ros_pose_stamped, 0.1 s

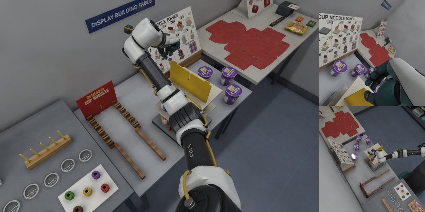R 423 -676 450, -7 -17 -98, 7 -98 17, 8, tips 15 35 124, 24 58 125, 6 58 125, -10 40 66, -21 39 60. Base. Camera 62 -115 975, 35 -48 -80, -81 -58 0
pose: {position: {x: 0.4229, y: -0.6759, z: 0.4497}, orientation: {x: 0.995, y: 0.030, z: -0.037, w: 0.085}}
gripper: {position: 0.0082}
thumb: {thumb_x: 0.0152, thumb_y: 0.0352, thumb_z: 0.1244}
index: {index_x: 0.0238, index_y: 0.0584, index_z: 0.1254}
middle: {middle_x: 0.0064, middle_y: 0.0584, middle_z: 0.1255}
ring: {ring_x: -0.0099, ring_y: 0.0400, ring_z: 0.0663}
little: {little_x: -0.0215, little_y: 0.0386, little_z: 0.0599}
base: {forward: 0.0000, left: 0.0000, turn_left: 0.000}

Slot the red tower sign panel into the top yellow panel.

pose: {position: {x: 0.4229, y: -0.6763, z: 0.4494}, orientation: {x: 0.995, y: 0.030, z: -0.037, w: 0.085}}
gripper: {position: 0.0081}
thumb: {thumb_x: 0.0152, thumb_y: 0.0351, thumb_z: 0.1244}
middle: {middle_x: 0.0069, middle_y: 0.0582, middle_z: 0.1250}
ring: {ring_x: -0.0099, ring_y: 0.0400, ring_z: 0.0660}
little: {little_x: -0.0213, little_y: 0.0386, little_z: 0.0600}
base: {forward: -0.0182, left: -0.0271, turn_left: 0.081}
